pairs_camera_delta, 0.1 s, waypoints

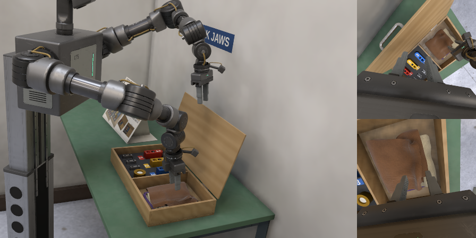R -14 260 1464, 3 91 42, 42 37 -83, 40. L 104 -83 1555, 5 95 32, -53 30 -79, 40. Base. Camera 880, 12 -93 -35

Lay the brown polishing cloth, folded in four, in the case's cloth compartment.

R: position x=+2 y=+8 z=+5 rotation rx=+0.1 ry=+0.1 rz=-0.3 | L: position x=+10 y=-6 z=+11 rotation rx=+1.1 ry=+5.3 rz=+2.7 | base forward=+0 left=+0 turn_left=+0.0
